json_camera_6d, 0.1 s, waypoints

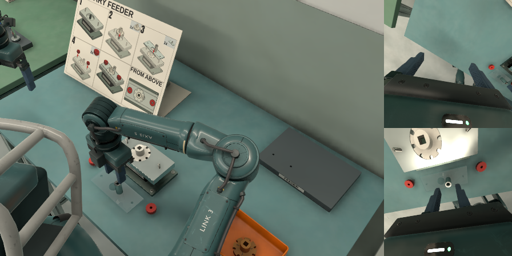R -192 113 961, 0 68 74, 74 49 -45, 36. L -495 -132 1061, 0 67 74, 94 26 -23, 110. Base. Camera 874, 0 -67 -74
{"right": {"position": [-0.192, 0.113, 0.961], "rotation": [0.670, -0.548, 0.502, 0.743, 0.494, -0.452], "gripper": 0.036}, "left": {"position": [-0.495, -0.132, 1.061], "rotation": [0.349, -0.691, 0.633, 0.937, 0.259, -0.233], "gripper": 0.110}, "base": [0.000, 0.000, 0.000]}

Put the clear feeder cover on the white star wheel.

{"right": {"position": [-0.192, 0.118, 0.966], "rotation": [0.669, -0.548, 0.502, 0.743, 0.493, -0.452], "gripper": 0.036}, "left": {"position": [-0.495, -0.131, 1.060], "rotation": [0.349, -0.691, 0.633, 0.937, 0.259, -0.233], "gripper": 0.110}, "base": [-0.001, 0.000, 0.000]}
